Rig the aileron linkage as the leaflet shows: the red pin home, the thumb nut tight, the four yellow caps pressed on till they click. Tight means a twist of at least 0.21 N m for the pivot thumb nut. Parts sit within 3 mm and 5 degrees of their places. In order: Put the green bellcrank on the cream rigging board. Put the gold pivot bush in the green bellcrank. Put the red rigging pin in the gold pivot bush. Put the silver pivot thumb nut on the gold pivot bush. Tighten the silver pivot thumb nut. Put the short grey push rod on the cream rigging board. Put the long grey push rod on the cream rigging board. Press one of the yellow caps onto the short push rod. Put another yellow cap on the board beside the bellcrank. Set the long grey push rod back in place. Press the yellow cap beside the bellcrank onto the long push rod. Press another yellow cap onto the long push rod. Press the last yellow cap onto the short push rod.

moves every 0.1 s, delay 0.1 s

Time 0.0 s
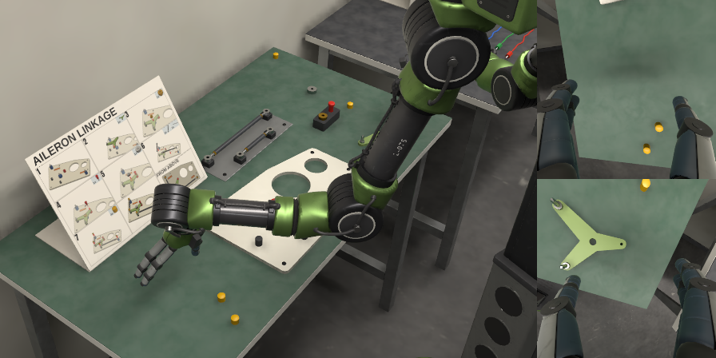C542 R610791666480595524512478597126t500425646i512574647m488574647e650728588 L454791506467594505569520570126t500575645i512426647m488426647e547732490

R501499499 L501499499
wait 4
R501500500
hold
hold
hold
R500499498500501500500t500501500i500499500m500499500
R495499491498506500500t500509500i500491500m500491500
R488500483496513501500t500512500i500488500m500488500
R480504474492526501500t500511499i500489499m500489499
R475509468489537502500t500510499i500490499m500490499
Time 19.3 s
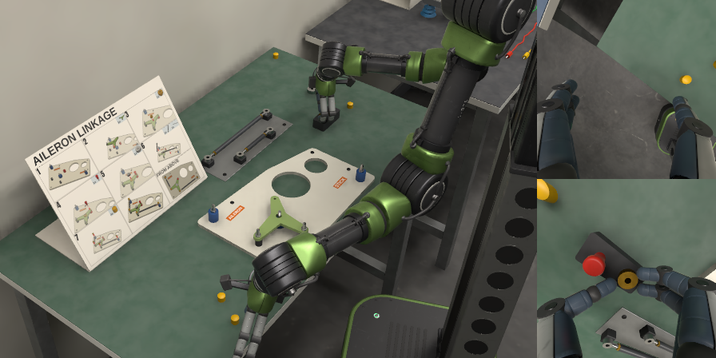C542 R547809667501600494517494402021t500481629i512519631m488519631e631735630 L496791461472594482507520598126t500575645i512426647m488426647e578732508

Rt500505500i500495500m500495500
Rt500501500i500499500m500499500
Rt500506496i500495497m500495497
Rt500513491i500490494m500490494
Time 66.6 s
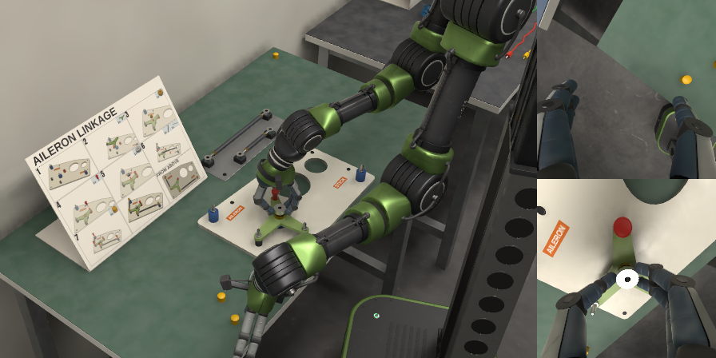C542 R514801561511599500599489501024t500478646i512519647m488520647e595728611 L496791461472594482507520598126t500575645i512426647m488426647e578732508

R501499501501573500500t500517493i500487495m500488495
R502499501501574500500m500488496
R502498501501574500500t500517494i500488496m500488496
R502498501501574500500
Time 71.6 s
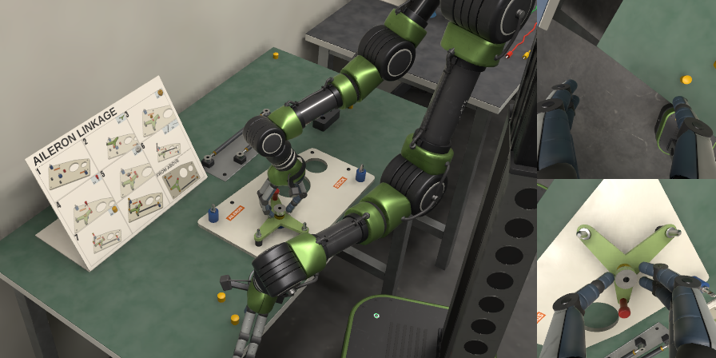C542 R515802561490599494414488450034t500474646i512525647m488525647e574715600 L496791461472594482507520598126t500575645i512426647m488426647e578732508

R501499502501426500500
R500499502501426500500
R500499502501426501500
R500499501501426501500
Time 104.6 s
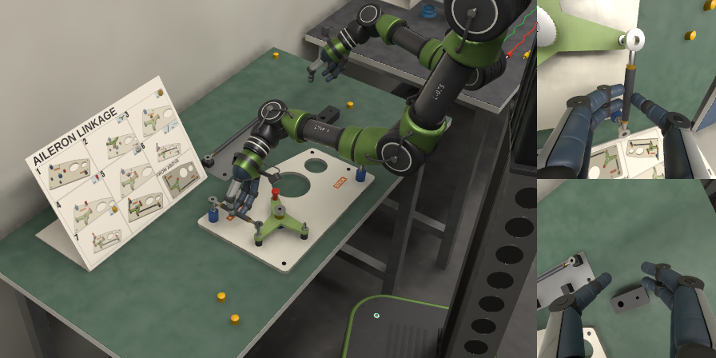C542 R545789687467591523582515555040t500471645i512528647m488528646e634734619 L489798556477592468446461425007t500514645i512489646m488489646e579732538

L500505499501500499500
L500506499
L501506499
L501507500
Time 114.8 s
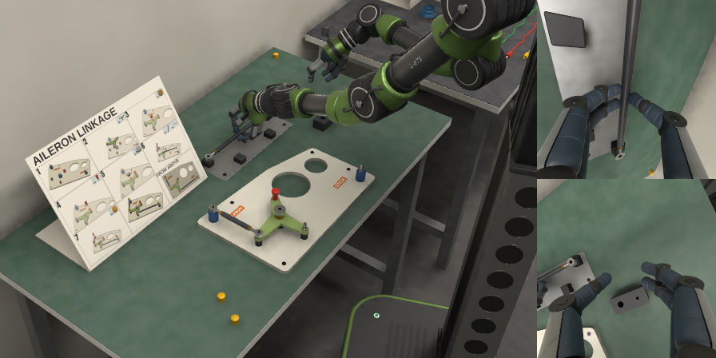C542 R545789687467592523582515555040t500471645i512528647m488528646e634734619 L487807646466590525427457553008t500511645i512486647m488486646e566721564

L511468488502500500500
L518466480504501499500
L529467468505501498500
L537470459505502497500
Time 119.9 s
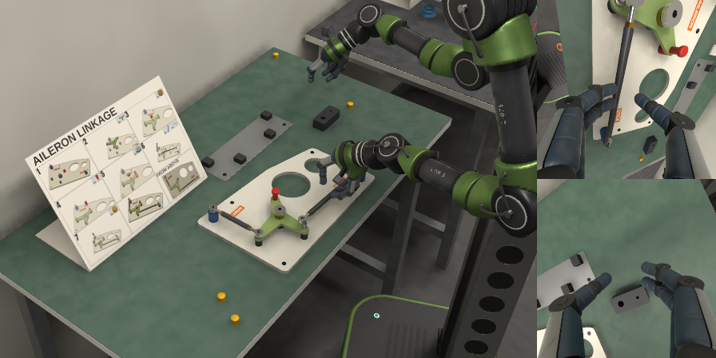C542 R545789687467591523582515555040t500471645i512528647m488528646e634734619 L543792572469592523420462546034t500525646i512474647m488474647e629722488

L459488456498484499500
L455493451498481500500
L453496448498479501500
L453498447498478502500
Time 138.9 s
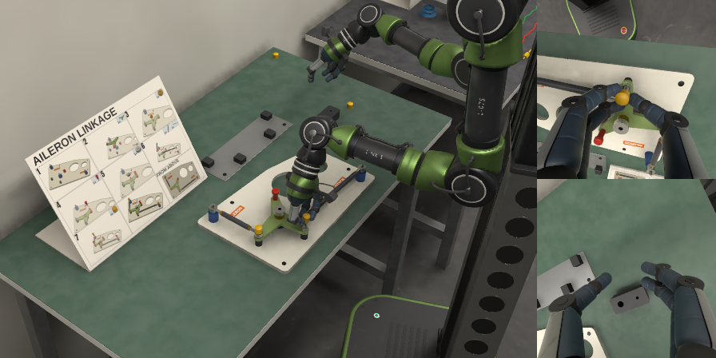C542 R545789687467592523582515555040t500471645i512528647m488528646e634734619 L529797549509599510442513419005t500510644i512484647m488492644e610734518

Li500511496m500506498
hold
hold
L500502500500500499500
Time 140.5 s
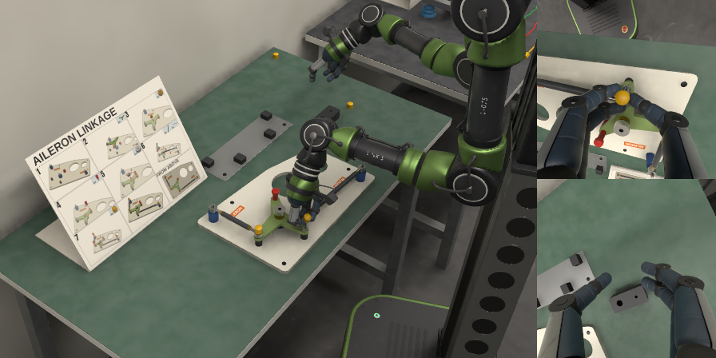C542 R546788687467591523582516555040t500471645i512528647m488528646e634734619 L529799550508599512442514420004t500510643i512484647m488493639e610734518

L500513498
L500508499499499499500
L501502499
L501496500500500500500
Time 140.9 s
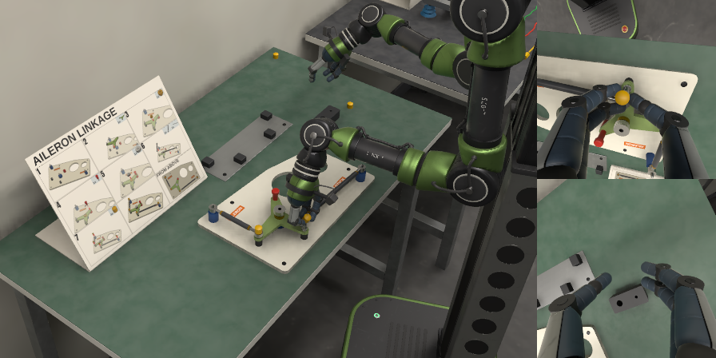C542 R545789687467591523582516555040t500471645i512528647m488528646e634734619 L529799550508599512442514420004t500510644i512484647m488493640e610734518

L501491500
L499485501500501501500
L493479506499503504500m500503500
L484478513499507509500
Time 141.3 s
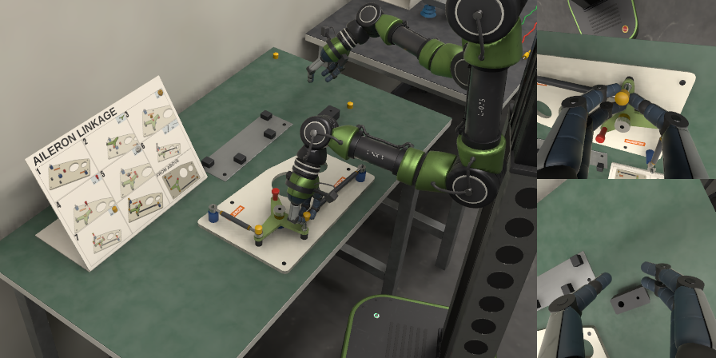C542 R544789687467592523582515555040t500471645i512528647m488528646e634734619 L528795550508599512441514420004t500510644i512484647m488494643e611734517

L475483520499512514500
L469491524500516518500
L465498526500519519500m500504498
L464502526499521518500
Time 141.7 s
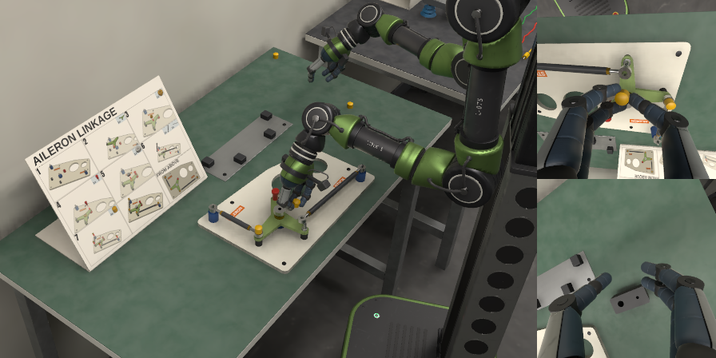C542 R545789687467591523582515555040t500471645i512528647m488528646e634734619 L519790557493599511429503429004t500510644i512484647m488494644e608734517

L463504526498523513500
L463506526497524507500
L463510526496524499500
L463515526495524492500
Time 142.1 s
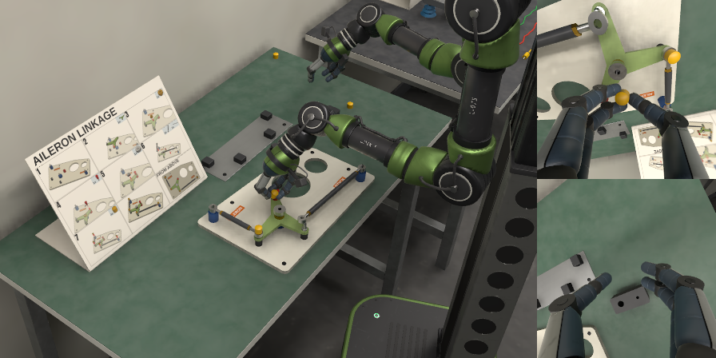C542 R545788687467591523582515555040t500471645i512528647m488528646e634734619 L506792566483598512413491451004t500510644i512484647m488495643e601735522

L465521524494523486500
L469527520493521482500
L477529514494517482500t500492497i500510497m500504498
L486529509496513485500
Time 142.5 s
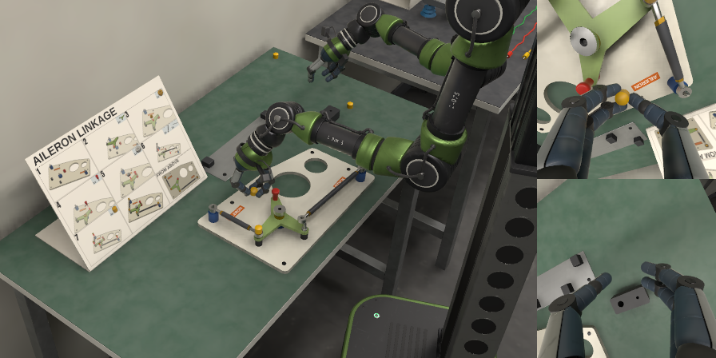C542 R545789687467592523582515555040t500471645i512528647m488528646e634734619 L496799573499600507404501473004t500510644i512484647m488495643e587734530

L494523504498508491500
L499516501499505496500
L500508500500502499500t500491497m500505498
hold
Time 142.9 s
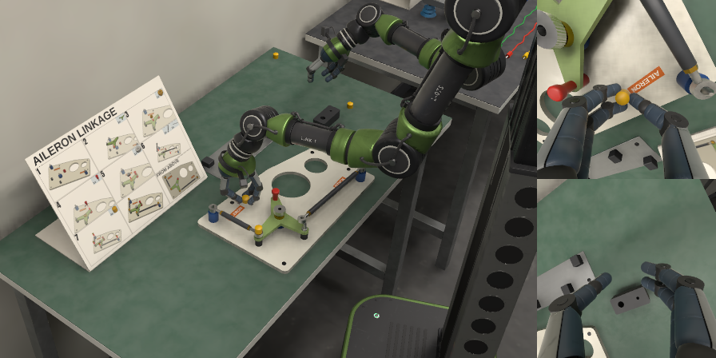C542 R544789687467592523582515555040t500471645i512528647m488528646e634734619 L492807576514599502402514485004t500511644i512484647m488495643e576732536

hold
hold
hold
L501500499
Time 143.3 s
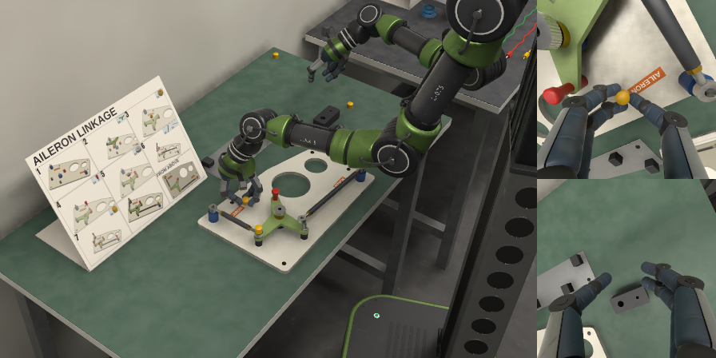C542 R545789687467591523582515555040t500471645i512528647m488528646e634734619 L492808576514599502402515486003t500510645i512484647m488496643e575732536

Lt500490496m500506498
L501500498
hold
L501500499
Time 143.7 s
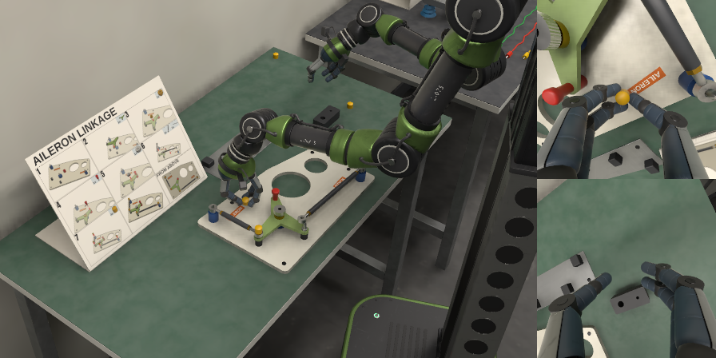C542 R545789687467591523582515555040t500471645i512528647m488528646e634734619 L492808575514599502402514486003t500510645i512484647m488496643e576732536

hold
hold
L501503500494500500500
L501506501488500500500
L501507503484500500500
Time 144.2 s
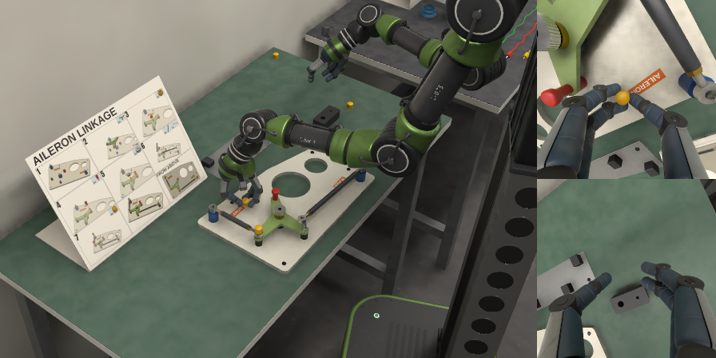C542 R545789687467591523582515555040t500471645i512528647m488528646e634734619 L492809575514599497402514485003t500510645i512484647m488496643e574731538

L501507503484500500500
L500505503487500500500
L501504501491500500500
L501503500495500500500
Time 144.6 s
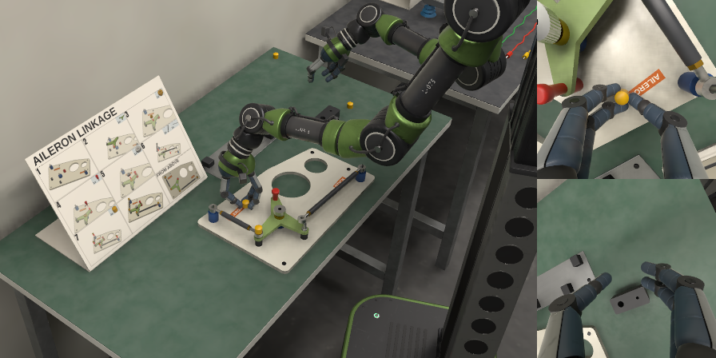C542 R545789687467591523582515555040t500471645i512528647m488528646e634734619 L492811576514597481402511483002t500509644i512483648m488496643e569729544

L502503499
hold
hold
L500500499500500500500t500493497i500513496m500504497
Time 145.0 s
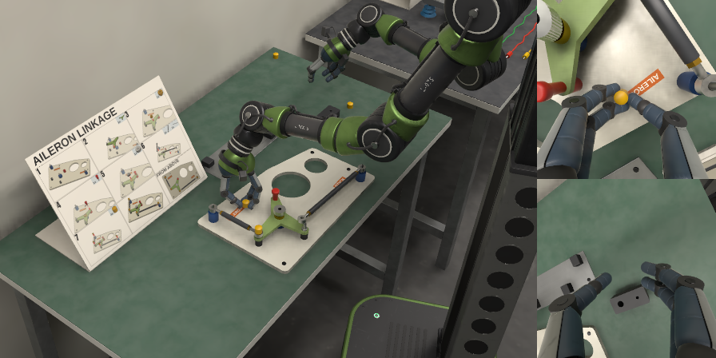C542 R545789687467591523582515555040t500471645i512528647m488528646e634734619 L492811576514597479402510482000t500508644i512483648m488500641e569728544

hold
Lt500493498i500515495m500500499
hold
L502500499t500496498i500509497
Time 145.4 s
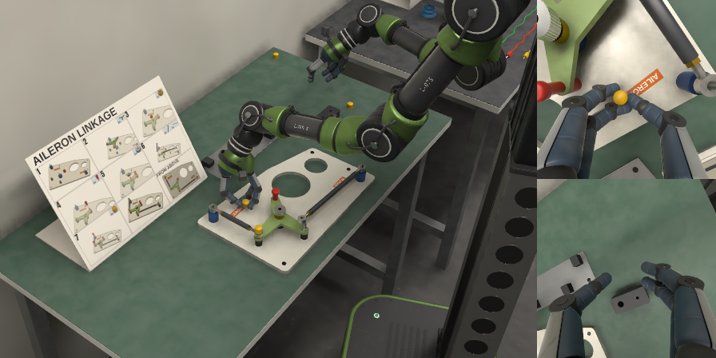C542 R545789687467592523582515555040t500471645i512528647m488528646e634734619 L492811576514597478402510482000t500508644i512483648m488501640e569728544

L503502499t500499499i500502499
L503503499500500499500t500501499i500499500m500499500
Lt500503500i500498500m500497501
Lt500504501i500497500m500496501
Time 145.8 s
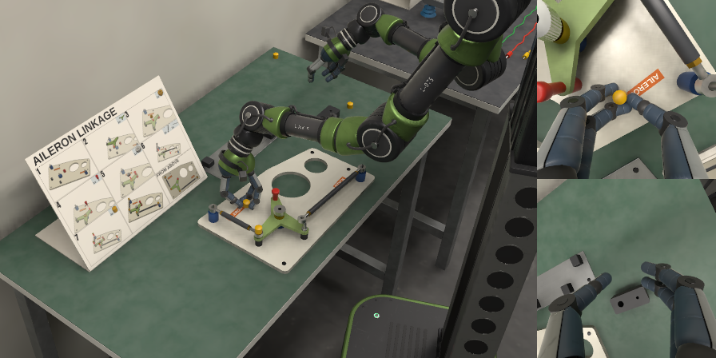C542 R545789687467591523582515555040t500471645i512528647m488528646e634734619 L492811576514597478402511482001t500509643i512480648m488501639e569728544

Lt500508501i500495499m500491502
Lt500516502i500492498m500482505
Lt500520503m500479506
Lt500521504i500497498m500479506
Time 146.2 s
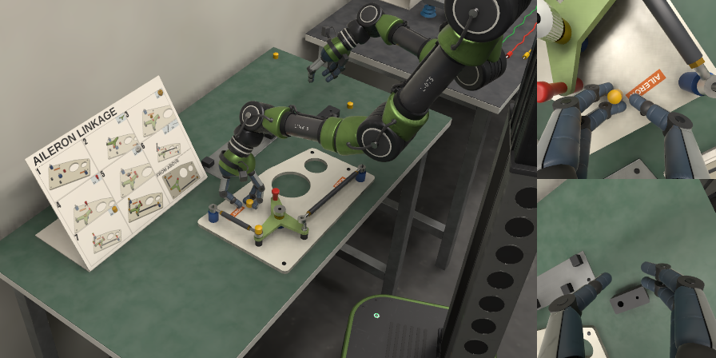C542 R545789687467591523582515555040t500471645i512528647m488528646e634734619 L492811576515596478402511482020t500515642i512469647m488488643e569728544

Lt500520504i500503498m500480505
Lt500519504i500507498m500482504
Lt500519504i500511498m500483503
Lt500519504i500514498m500484503
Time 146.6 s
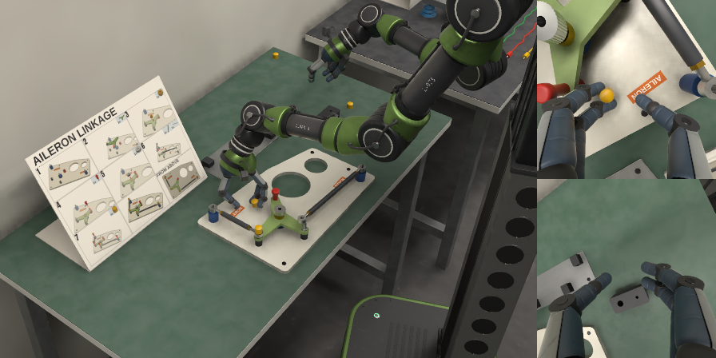C542 R545789687467591523582515555040t500471645i512528647m488528646e634734619 L493811576515596478402511482033t500521643i512462647m488479646e569728544

L498503500t500519504i500517497m500484502
Lt500520504i500519497m500483502
L498503500i500521496
L498503500t500520503i500523496m500483502
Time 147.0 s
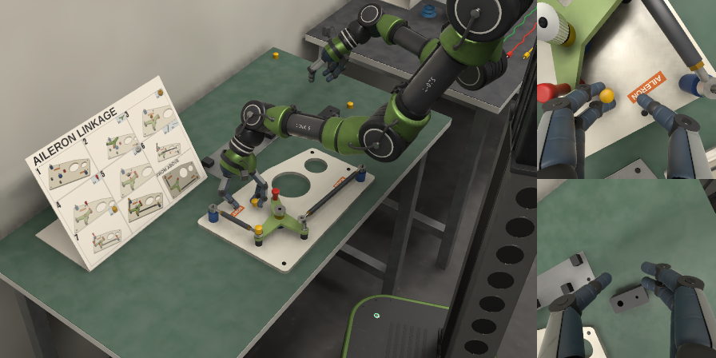C542 R545788687467591523582515555040t500471645i512528647m488528646e634734619 L493811576515596478402511482035t500523644i512464647m488479646e569728544

Lt500519503i500524495m500482502
Li500507499m500499500
Lt500518503i500495502m500510499
Li500492503m500512499
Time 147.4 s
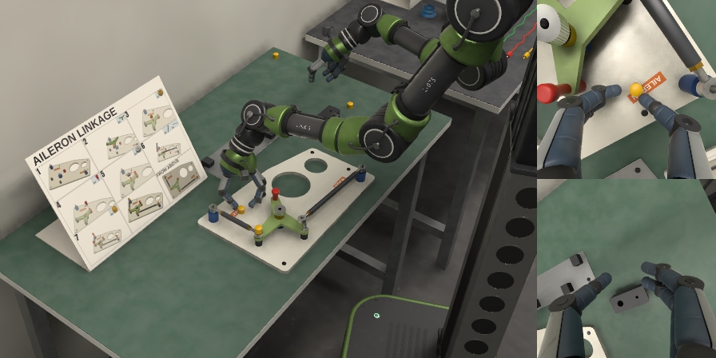C542 R545788687467591523582515555040t500471645i512528647m488528646e634734619 L493810576515596478402511482033t500526645i512483644m488468648e569729544

Li500493502
Lt500521502i500493501m500501499
L498496500502501500500
L499486500504502502500t500521502
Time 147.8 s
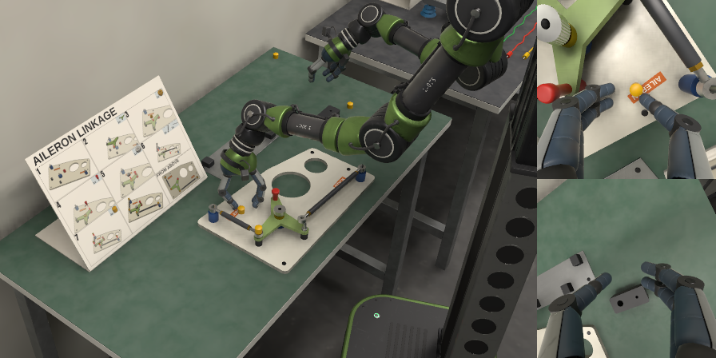C542 R545788687467591523582515555040t500471645i512528647m488528646e634734619 L493810576515596478402511482036t500527646i512475646m488474647e569729544

L504474500509506508500
L513462498515510516500t500493499
L529457497521515523500t500485498
L545457497524520529500t500485498
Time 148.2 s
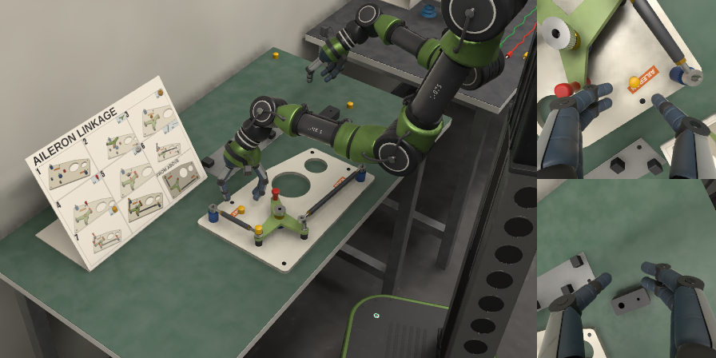C542 R544789688467592523582515555040t500471645i512528647m488528646e634734619 L495800576498600492400497493047t500538647i512473646m488473646e585734533

L559463498522525528500t500491499
L567471499515528522500
L570480501508530515500
L572488503501530508500
